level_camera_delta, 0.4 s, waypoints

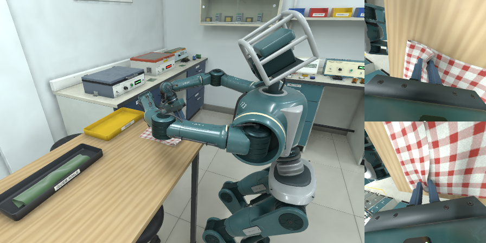R -2 550 1068, 42 88 -19, -79 47 40, 15. L -84 551 911, 44 88 -17, -79 47 39, 16. Base. Camera 578, 0 46 89, 100 0 0

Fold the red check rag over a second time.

R489497505503500507500 L489498506502500507500 B500500500
